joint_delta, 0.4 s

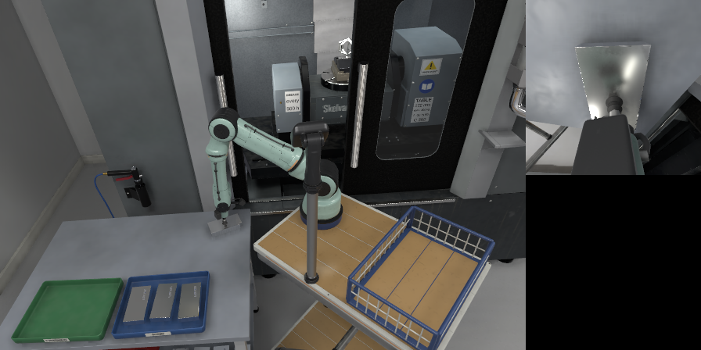R joints -34 52 1 125 -17 -1 -26, 663 140 23, 5 5 -100, 97 -22 4, 40. Camera -375 842 1208, 58 -55 -60, -72 -69 -7

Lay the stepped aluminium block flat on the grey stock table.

R502494501502500502500500
